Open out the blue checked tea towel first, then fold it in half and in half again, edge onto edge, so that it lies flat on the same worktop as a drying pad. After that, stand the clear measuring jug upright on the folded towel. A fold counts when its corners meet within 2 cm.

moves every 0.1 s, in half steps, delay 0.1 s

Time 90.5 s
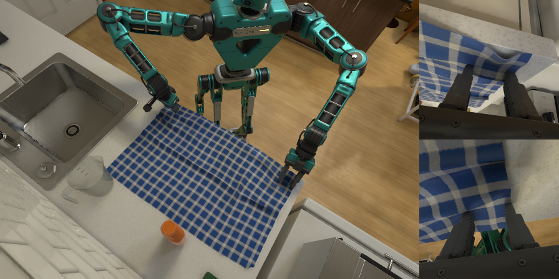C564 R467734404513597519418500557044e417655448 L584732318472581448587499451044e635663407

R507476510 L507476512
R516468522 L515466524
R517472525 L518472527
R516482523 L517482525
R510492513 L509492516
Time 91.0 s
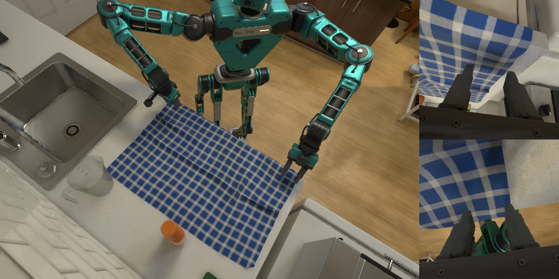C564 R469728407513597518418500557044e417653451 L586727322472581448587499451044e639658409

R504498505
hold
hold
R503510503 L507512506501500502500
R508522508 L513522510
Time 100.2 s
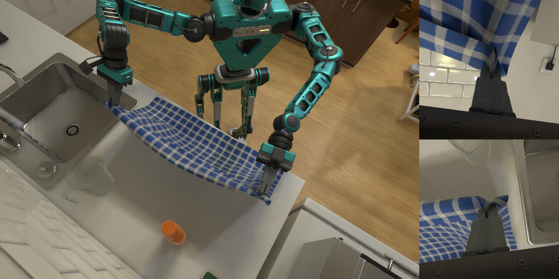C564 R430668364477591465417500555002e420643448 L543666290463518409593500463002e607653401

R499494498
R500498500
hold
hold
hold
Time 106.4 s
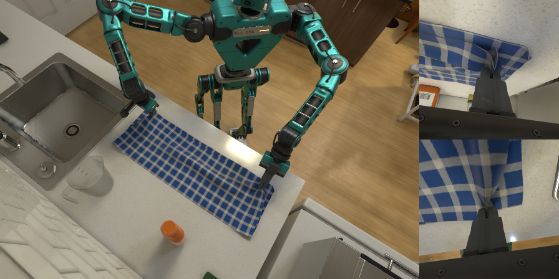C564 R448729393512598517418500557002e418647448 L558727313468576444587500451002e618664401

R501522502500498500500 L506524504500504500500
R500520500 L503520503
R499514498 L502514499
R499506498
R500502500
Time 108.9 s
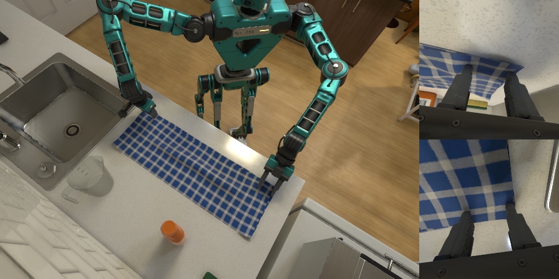C564 R444733397511598518417500556046e419645449 L564732312467576445586500448046e620669401

R510502539 L512504538
R512502545 L512504545
R513502547 L513504547
R512502545 L513504547
R510502539 L511504541
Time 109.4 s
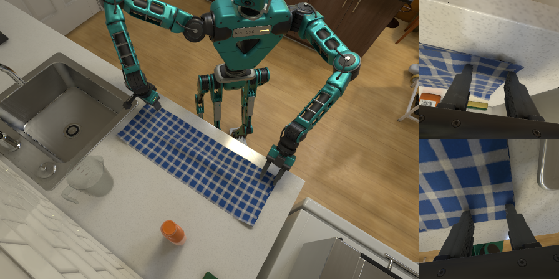C564 R447733408511598517417500555046e421639455 L567732322468577444586500449046e629663404

R510498528 L509500531
R509478507498500501500 L506484519
R512458482493500505500 L505468507
R526454454488498507500 L503464501
R540460431484496509500 L503474503
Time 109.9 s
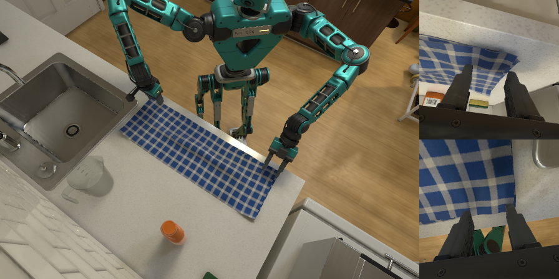C564 R451727409509599514417499555046e424634460 L569727328468577445586500449046e634658407

R549470416485496511500 L503484501
R552478413483496511500 L503492501501500502500
R550482418484496509500 L503496501
R549484425486496508500 L503496501502500499500
R543484432486496508500 L503496501502498499500
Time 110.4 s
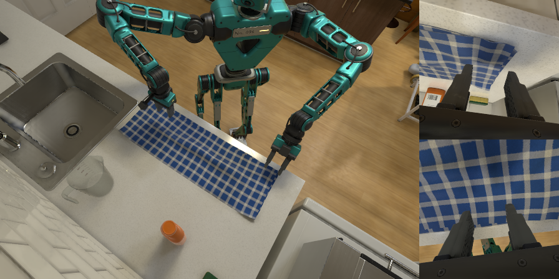C564 R464720387499600499414499552046e419648445 L570724329467577445586500449046e636656408

R535486440488496507500e509658424
R533488445488498507500e531636424 L503498501
R539486438488496507500e544592419 L503498501
R547482426487494510500e553556410 L504496500
R556478416483494511500e560526405 L504496500
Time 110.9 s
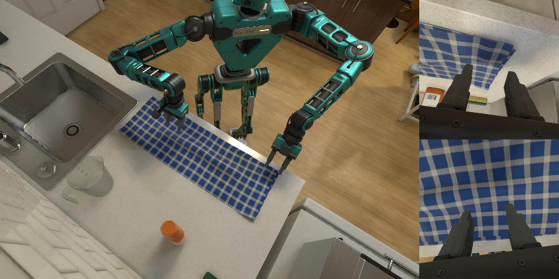C564 R475716370492599488413499549046e423683423 L570723329468577445587501450046e636655408

R559478412481496512500e559500412 L504496500503498501500
R560482412481496510500e558482421 L503496503
R563490413481494510500e557472430 L503496501
R565498416481494510500e557474439 L502498499
R567504422482494508500e562488446
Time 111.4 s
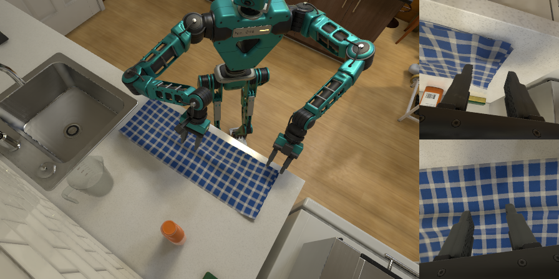C564 R492711346482594471411498546046e440683399 L571722329468578446587501451046e637654409

R568510426482494508500 L502500499
R571516427482494508500
R573520426482494508500 L501500497503500501500
R572522428482496508500
R572520428481496506500 L501502497
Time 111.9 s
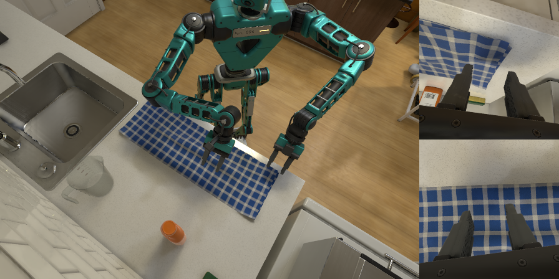C564 R510714327477587456409497542046e460682386 L572722329468578447587502451046e637655409

R572520428481494506500
R570520429482494508500 L501500497
R572520428482494508500 L501500497501500502500
R574520430482494508500
R573522430482494508500 L501502497503500501500
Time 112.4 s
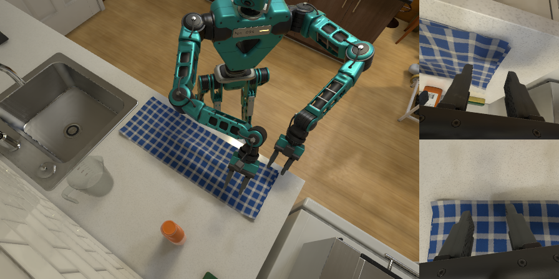C564 R532719305472575440408497539046e484683379 L572722328467578447587503451046e637655409

R567520433483494507500
R557518444487496505500
R541514459488496503500 L500500500
R519508479
R503506492
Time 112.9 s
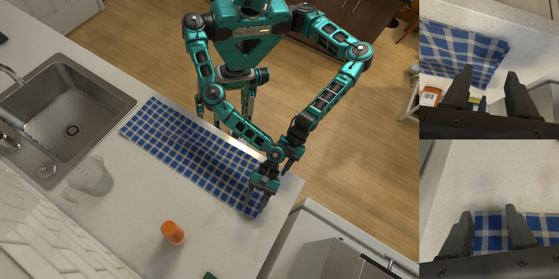C564 R548722291470565430407496536046e512682381 L572722328467579448587504451046e637656408

hold
hold
hold
hold
R498504501
hold
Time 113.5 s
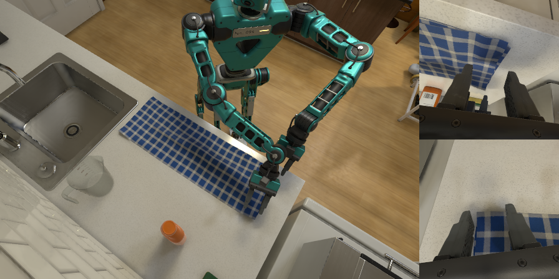C564 R548722290471565430407497536046e513682382 L572723328467579448587504451046e637656408

hold
R499510492 L500514496
R500518485 L498528490
R503526486 L497536488500502500500
R502528488498500501500 L498534490
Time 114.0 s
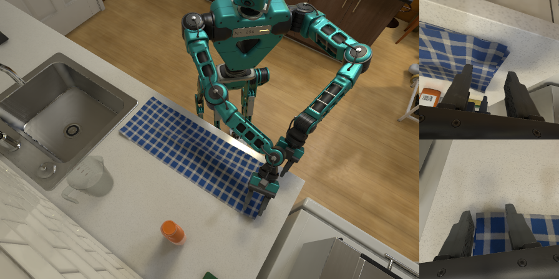C564 R547725289471565430407497536046e516682383 L572726327467579448587504451046e636658408

R500526494 L500526496e491508495
R499522498 L502520499e494504496
R500518500 L499512498
R502514499 L500510500
L500506500
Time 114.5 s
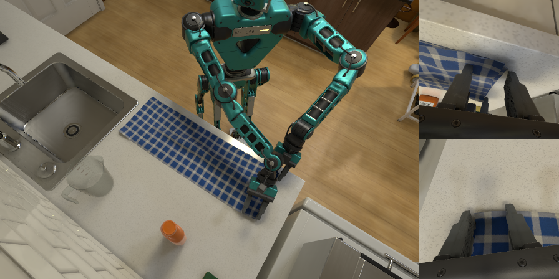C564 R547732287470564429407497536046e523684386 L572732325466579448587504450046e634662406

hold
hold
R498506501503500501490 L500506500500500500460
R494506502503500501490 L498506501500500500460
R491508504503500501490 L495506504503500501460
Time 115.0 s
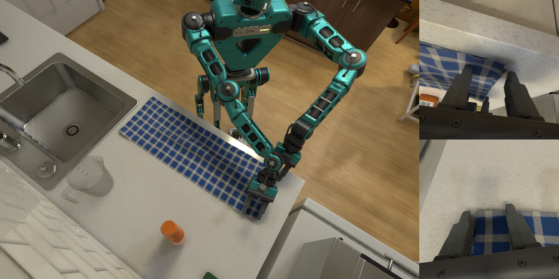C564 R548732287470564429407496536046e525683387 L572732325466578448587504450046e634662406

R486508504 L490506507503500501460
R484508504503502503500 L490506507503500501490
R483508505504502505500 L489506505503500501490
R483508505502500506490 L489508505503500501491
R484508504502500504490 L489508505501500502492
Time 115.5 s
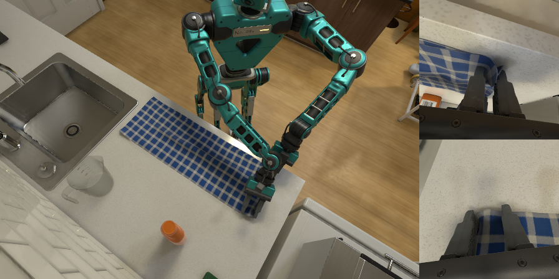C564 R545732288469564429407495536036e518685384 L569732327465578449586507450013e634662406

R486510504503502503490 L493508505501500502495
R492510501503502503490 L497508503
R494510500503500501490
R494508500502500499490
R494508500503502501492
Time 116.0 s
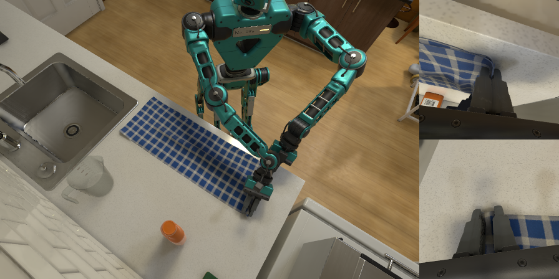C564 R543732289469563429407493535014e514686383 L568732327464578449586508450004e633662406

R496508500503502501493
hold
hold
R499486498499498498500 L500486500501500497500
R501460497497494497500 L502460499497500497500
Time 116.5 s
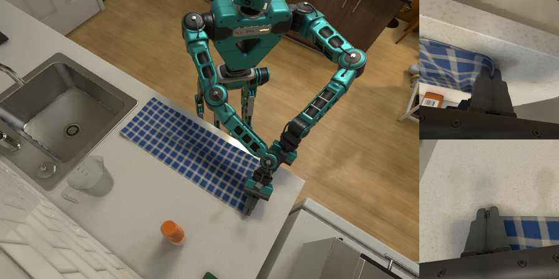C564 R543732289468564430407493536005e514686383 L568732327464578449586508450003e633662406

R505432496494490496500 L505430496493500499500
R510414498492490497500 L508414494493498499500
R511402495491490499500 L508402492491498499500
R510396493494490500500 L508398492490498502500
R510392492494490500500 L510392492491496504500
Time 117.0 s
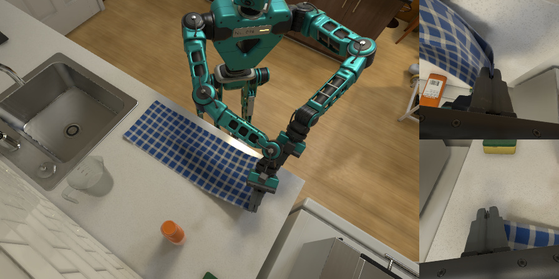C564 R545710288476559423404497528004e504680379 L569710326465575443587503451003e636652409

R512394493494488500500 L510392493491496504500e509452522
R512394493493488499500 L511394491488496503500
R511394491493490499500 L510394492488496503500
R511394491494490500500 L511392491491496504500
R512394493494490500500 L511392491491496504500
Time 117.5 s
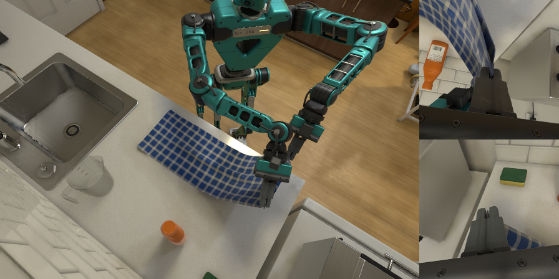C564 R548680285485555418402499518004e503667378 L572680324465567435589501454003e639640415

R512392493493490499500 L510392492491496504500
R512394493493490499500 L510392492488496503500e494466516
R512394493494490500500 L510394492488496503500e491466515
R507402497494492500500 L507402495491498504500e488470512
R485448511504500498500 L485448511494500502500e490478508
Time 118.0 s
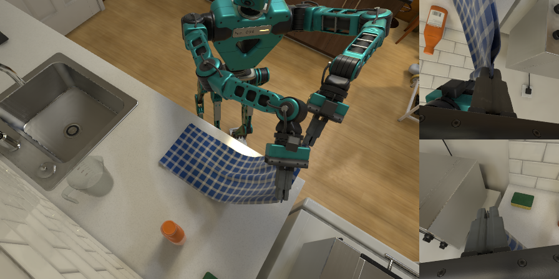C564 R551653284492550414400500509004e509652381 L575653322466560428590500457003e638631419

R460502523516508496500 L461498525
R441536529521516493500 L442536533501502497500
R437554535524518494500 L440552538504504498500
R438560539526518495500e445520488 L439558541504504498500
R436562540528520495500e448518494 L441558540504504498500
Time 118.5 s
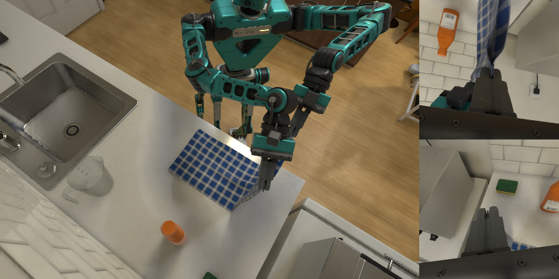C564 R539654291487563424402502519004e500651380 L562654330464560428589500455003e636627420

R434562539528520495500 L438556539504504498500
R438562537526520495500 L440556538504504498500
R449552533522518495500 L449546534504504498500
R460540528518514497500 L463536526
R478522516 L480520515502502499500
